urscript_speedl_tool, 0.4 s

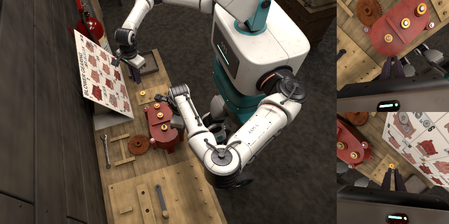R -211 875 728, 0 100 0, -75 0 66, 12. L -10 909 474, 0 100 0, 25 0 97, 12. Base. Camera 1824, -6 85 53, 100 7 0

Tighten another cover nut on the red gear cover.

speedl(in_tool([0.000, 0.000, 0.000, 0.00, 0.00, 0.00]), a=5) # right
rq_move(255) # right
speedl(in_tool([-0.001, -0.002, 0.001, 0.00, 0.00, 1.97]), a=5) # left
rq_move(255) # left
set_base([0.000, 0.000, 0.000])
